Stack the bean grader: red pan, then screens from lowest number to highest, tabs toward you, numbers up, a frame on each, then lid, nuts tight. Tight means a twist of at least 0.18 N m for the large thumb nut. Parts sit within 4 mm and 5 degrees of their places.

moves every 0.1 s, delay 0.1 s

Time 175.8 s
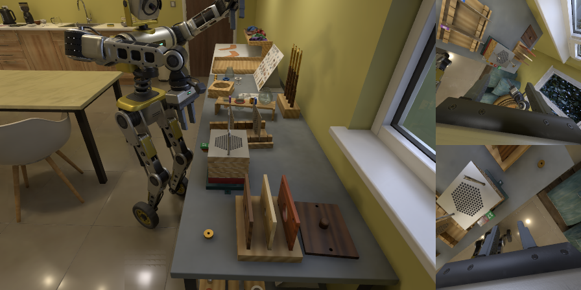C533 R473594427508600500450504413038e398533442 L517527509502582442530444423075e510518604

R499499497500502503500
R499500499
hold
hold
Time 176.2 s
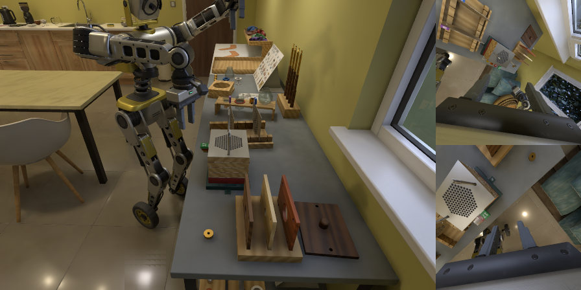C533 R471592424500600500446500416038e402533443 L517527509502582442530444423075e510518604

B500500503
B500500509
B500500515
B500500521
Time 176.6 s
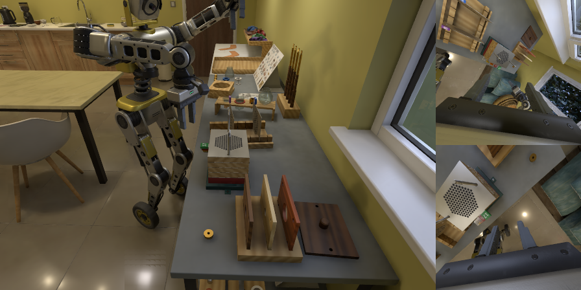C533 R473592425500600500447500415038e403533443 L518527510503582442531444423075e509518605

R501500501 B500500526
L500500501 B500500532
B500500538
R501500500 B500500543
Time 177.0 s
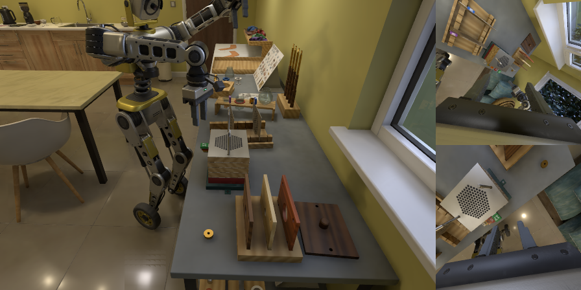C533 R484592431500600500453500412038e413533443 L522527519507582443537444425075e506518613

B500500548
B500500553
R500500501 B500500558
L500500501 B500500563
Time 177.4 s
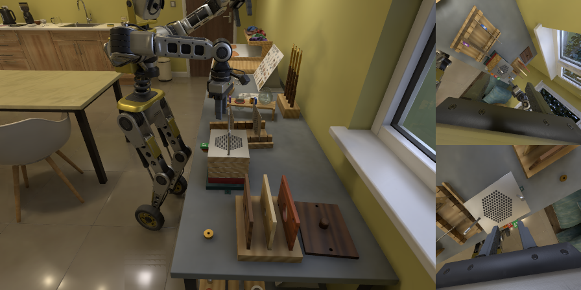C533 R503592444500600500467500406038e431533446 L527527537515582444547444432075e498518627

B500500567
B500500570
B500500573
R501500500 B500500576
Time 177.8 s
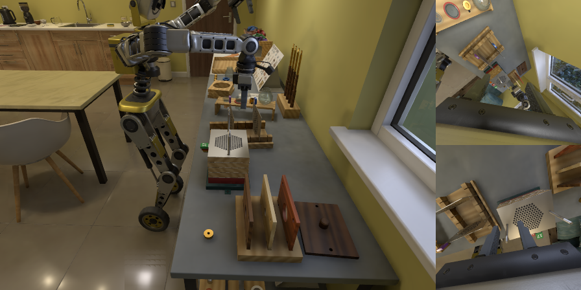C533 R525592466500600500486500401038e454533453 L531527562526582448560444442075e484518645

L500500501 B500500579
R500500501 B500500581
B500500583
B500500584
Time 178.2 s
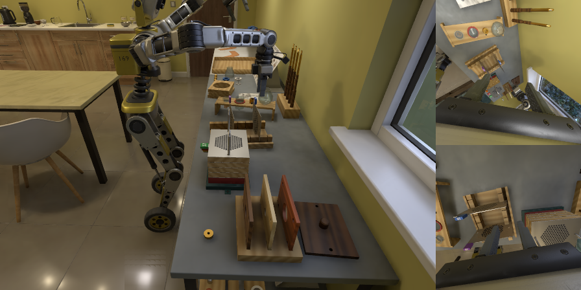C533 R546592497500600500510500400038e480533468 L528527592538581456572444458075e463518662

B500500585
B500500585
B500500586
B500500585
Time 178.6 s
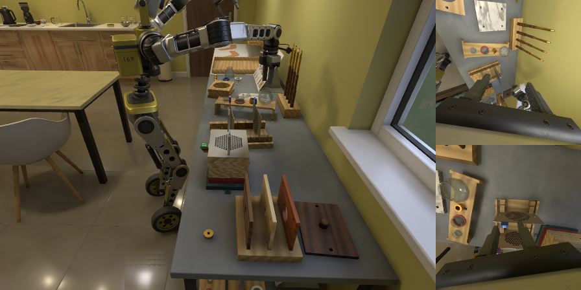C533 R558592536500600500535500406038e502533491 L517527623548581467580444478075e437518673

B500500584
B500500583
B500500581
B500500579
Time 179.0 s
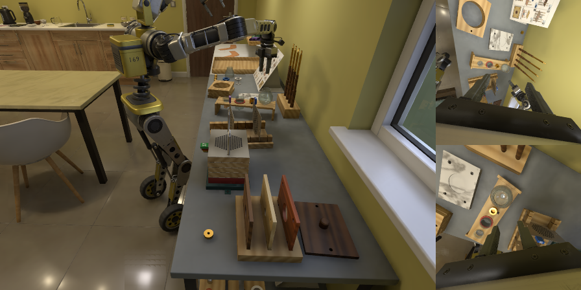C533 R561592576500600500558500418038e518533518 L499527650555581480583444499075e409518678

B500500576
B500500573
B500500570
B500500567
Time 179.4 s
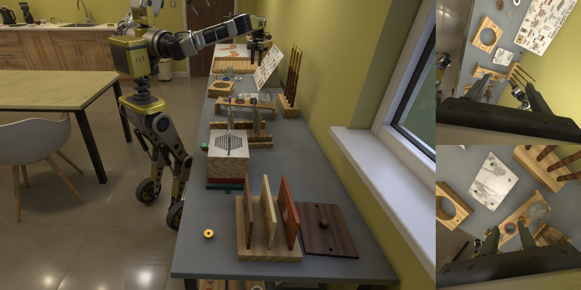C533 R555592612500600500575500434038e526533546 L477527669558581493581444518075e383518676

B500500563
L501500500 B500500558
R501500499 B500500553
B500500548
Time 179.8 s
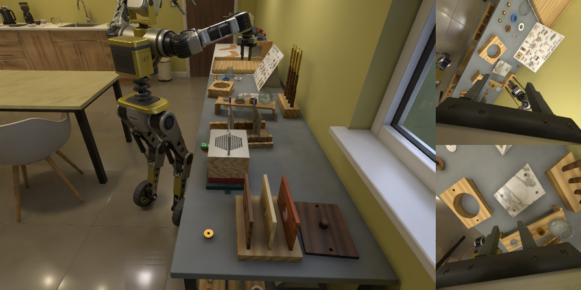C533 R543592640500600500586500449038e528533569 L456527681558581505576444533075e362518670

B500500543
B500500538
B500500533
R500500499 L501500499 B500500527
